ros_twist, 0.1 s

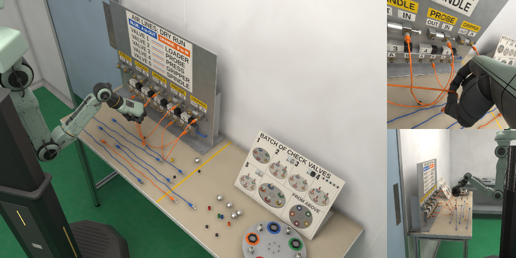R 407 -297 189, 13 4 -99, 31 -95 0, 0, tips 22 48 129, 27 61 130, 8 54 75, -14 52 67. Base. Camera -844 -903 1464, 69 18 -70, 25 -97 0

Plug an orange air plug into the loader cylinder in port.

twist: {linear: {x: 0.000, y: 0.000, z: 0.000}, angular: {x: 0.00, y: 0.00, z: 0.00}}
gripper: {position: 0.000}
thumb: {thumb_x: 0.000, thumb_y: 0.000, thumb_z: 0.000}
index: {index_x: 0.000, index_y: 0.000, index_z: 0.000}
middle: {middle_x: 0.000, middle_y: 0.000, middle_z: 0.000}
ring: {ring_x: 0.000, ring_y: 0.000, ring_z: 0.000}
cmd_vel: {linear: {x: 0.000, y: 0.000}, angular: {z: 0.00}}
